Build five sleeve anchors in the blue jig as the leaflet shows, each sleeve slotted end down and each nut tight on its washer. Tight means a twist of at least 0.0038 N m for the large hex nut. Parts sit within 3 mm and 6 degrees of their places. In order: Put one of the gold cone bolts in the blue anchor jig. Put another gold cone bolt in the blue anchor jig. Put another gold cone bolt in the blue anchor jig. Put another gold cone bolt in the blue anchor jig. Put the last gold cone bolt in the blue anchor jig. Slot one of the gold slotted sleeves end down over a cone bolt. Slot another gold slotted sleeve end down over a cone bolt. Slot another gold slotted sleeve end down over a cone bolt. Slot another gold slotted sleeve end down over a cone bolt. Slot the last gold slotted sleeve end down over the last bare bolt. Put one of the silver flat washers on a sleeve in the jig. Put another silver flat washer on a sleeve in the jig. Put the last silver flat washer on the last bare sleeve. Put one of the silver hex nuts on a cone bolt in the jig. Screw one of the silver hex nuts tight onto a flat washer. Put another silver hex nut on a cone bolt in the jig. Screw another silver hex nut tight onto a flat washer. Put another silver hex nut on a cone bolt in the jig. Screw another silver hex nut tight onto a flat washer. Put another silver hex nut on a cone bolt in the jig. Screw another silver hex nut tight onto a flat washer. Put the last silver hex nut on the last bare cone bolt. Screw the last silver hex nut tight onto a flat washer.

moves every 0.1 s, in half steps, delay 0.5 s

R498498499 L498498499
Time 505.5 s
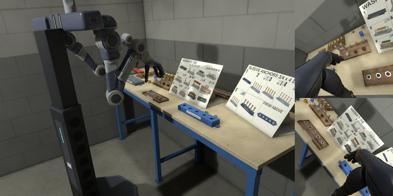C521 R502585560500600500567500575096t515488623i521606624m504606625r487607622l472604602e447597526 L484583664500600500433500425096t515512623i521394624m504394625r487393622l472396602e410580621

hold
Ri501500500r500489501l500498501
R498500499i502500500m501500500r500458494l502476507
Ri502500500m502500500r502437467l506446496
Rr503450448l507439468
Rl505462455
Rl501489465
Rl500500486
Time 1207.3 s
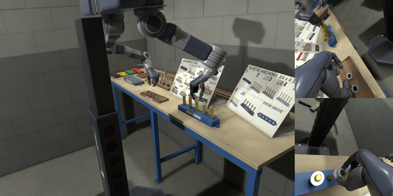C521 R566616546500600500402500519009t515530625i516564626m506544569r490540561l480539555e568545478 L500623636500600500452500588019t517477607i517429608m506457574r490460566l479461559e430541627

R499500496500578500500m500501498r499501499l500501499
R500500498500572500500
R500500498500568500500
R498500499500566500500r500502499l500501499
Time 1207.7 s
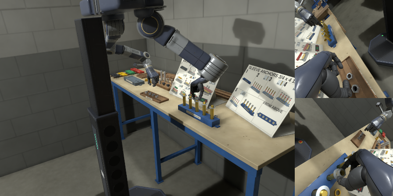C521 R566616546501600500432500574009t515530625i516564626m506544565r490540558l479540552e562552460 L500623636500600500452500588019t517477607i517429608m506457574r490460566l479461559e430541627

R498502499500566500500
R499502496500568500500
R499502496500572498500
R499502496500576498500
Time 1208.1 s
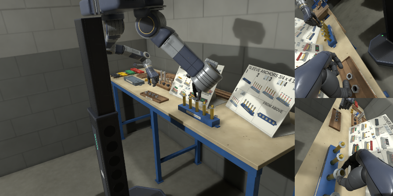C521 R566616546500600500484500599009t515530625i516564626m506545563r490541557l478541551e552558448 L500623636500600500452500588019t517477607i517429608m506457574r490460566l479461559e430541627

R499502496498578500500e404550553
R499502496498580500500
R499500496498574499500
R499502494498564499500e459516553
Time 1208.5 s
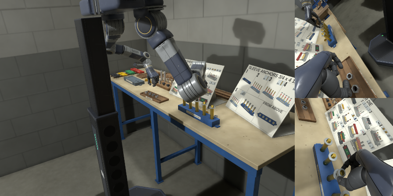C521 R566616546500600500535500594009t515530625i516564626m506545563r490543556l478542551e538567446 L501623636500600500452500588019t517477607i517429608m506457574r490460566l479461559e430541627

R496504493498548500500t501507498i501493498
R498502492500524500500t500501500i500499500
Rt500499500i500501500
Rt500498500i500502500
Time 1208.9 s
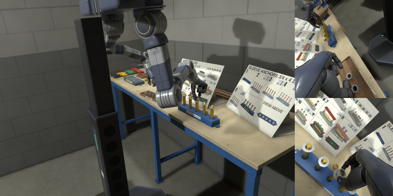C521 R566616546500600501582499558009t515530625i516564626m506545563r490543556l478542551e517578457 L500623636500600500452500588019t517477607i517429608m506457574r490460566l479461559e430541627

R498500499498500500500t500497500i500503500
R498500499t500494500i500506500m500500502r500499501l500499501
Rt500490500i500509500m500499505r500499502
Rt500492500m500498507r500498506l501498505
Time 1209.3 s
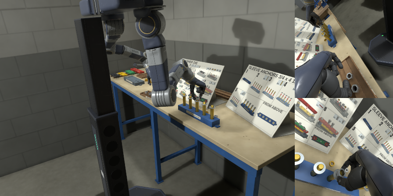C521 R566616546501600500595499532011t515529625i516565626m506545563r490543556l478542551e512580464 L501623636500600500452500588019t517477607i517429608m506457574r490460566l479461559e430541627

Rm500499508r500499504l501499504
Rt500499500l501499506
Rm500500503r500498503
Ri499500500m500500502r500498503l500499504
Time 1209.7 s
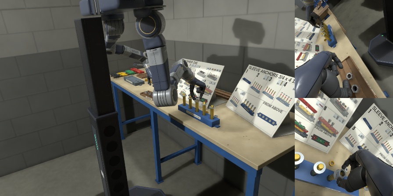C521 R566617546500600499595500532018t515524625i516570626m506545564r490542556l478541551e514580464 L500623636500600500452500588019t517477607i517429608m506457574r490460566l479461559e430541627

R499500496500490500500r500499503l500500502
R498500499500466500500l500500501e428506517
R498498499500446500500r500501501
R500498498502434500500r500501501e435500528
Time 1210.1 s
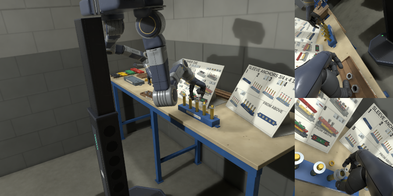C521 R566617546500600499595500532026t515518625i516575626m506544573r490541561l479540557e513580464 L500623636500600500452500588019t517477607i517429608m506457574r490460566l479461559e430541627

R501498498501426498500r500501501
R500500498500420498500
R503500495500414500500r500500501
R501500496500412500500
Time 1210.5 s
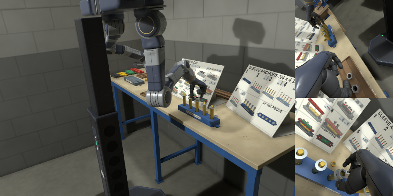C521 R566617546500600499588501548026t515518625i515576626m506544574r490539565l479539560e506581466 L501623636500600500452500588019t517477607i517429608m506457574r490460566l479461559e430541627

R499498496500412500500
R495500495498412500500e630466466
R495500495498412500500
R497500495499410502500
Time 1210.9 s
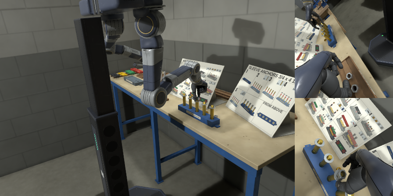C521 R566617546501600500548500588026t515518625i515576626m506544574r490540566l479539560e501581468 L500623636500600500452500588019t517477607i517429608m506457574r490460566l479461559e431541627

R499500496499404502500
R499500496500400500500
R499498496500396500500
R497498497498394500500e576434581
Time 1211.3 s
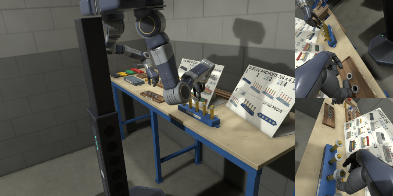C521 R566617546501600499482501598026t515518625i515576626m506544574r490540566l479539560e525577460 L501623636500600500452500588019t517477607i517429608m506457574r490460566l479461559e431541627

R497498497498396500500
R499498496500402500500t500503499i500496499e537444588
R497498497500412502500t501508499i501492499m500500499r500500498l500500499
R499498496500438500500t500502500i500497500m500500501r500500499l501500500
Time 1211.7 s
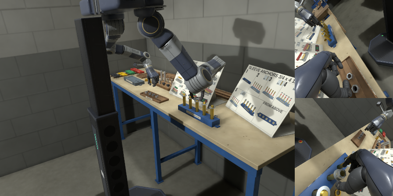C521 R566617546501600500420501561026t515518625i515576626m506544574r490540566l479539560e549566465 L501623636500600500452500588019t517477607i517429608m506457574r490460566l479461559e430541627

R499500496500472500500t500505499i500495499m500500499l500500499
Rt500501500i500499500m500500501r500500501l500500501
Rt500499500i500501500
Ri500502501
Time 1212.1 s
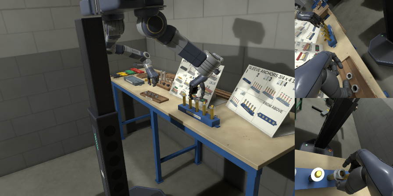C521 R565617546501600500401501488023t515520624i515574625m506544574r490540566l479539560e562553483 L500623636500600500452500588019t517477607i517429608m506457574r490460566l479461559e430541627

hold
Rt500503500i500497500
Rt500504500i500494500
R499498496t500504500i500494500
